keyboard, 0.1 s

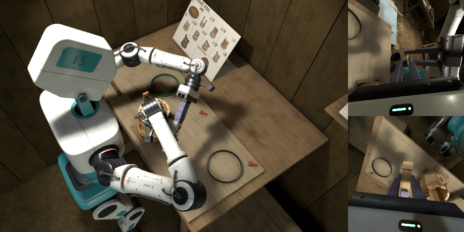R -11 1057 595, 23 97 11, -85 15 50, 32. L 11 1038 639, -35 54 -77, -38 -83 -41, 17. Base. Camera 1299, 0 83 56, 100 0 0

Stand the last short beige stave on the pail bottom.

R> x32 L> x17
